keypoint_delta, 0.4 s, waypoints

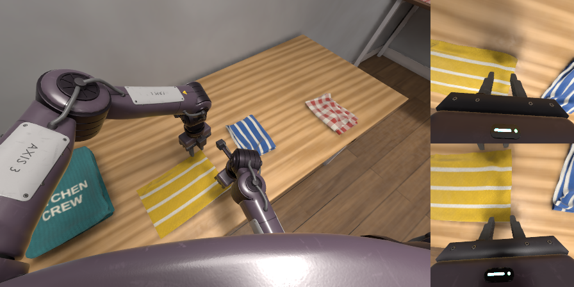R 37 675 285, -21 96 19, 74 4 67, 34. L -72 674 400, -3 100 -3, 74 4 67, 36. Base. Head -6 57. Camera 1593, 0 84 54, 100 0 0

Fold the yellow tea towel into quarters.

R501500500500500500500501500 L501500500500500501500500501 B520537440
